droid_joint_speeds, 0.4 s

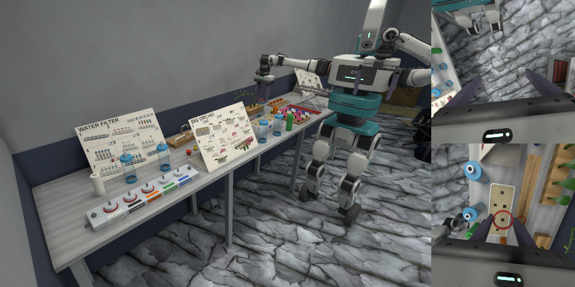R joints 110 75 -100 97 -84 99 23, 428 -441 1032, 0 0 -100, -1 -100 0, 58. L joints 110 37 -73 98 112 -116 69, 406 170 1186, 0 0 -100, 0 100 0, 128. Torso joints 387. Base. Camera 1660 463 1516, -58 -66 -48, -74 67 -2

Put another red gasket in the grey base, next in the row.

[0.06, -0.33, -0.02, 0.26, 0.17, -0.06, 0.58, 0.57, 0.00, 0.00, 0.00, 0.01, 0.00, 0.00, 0.00, 0.00, 0.003, 0.000, 0.000, 0.000]
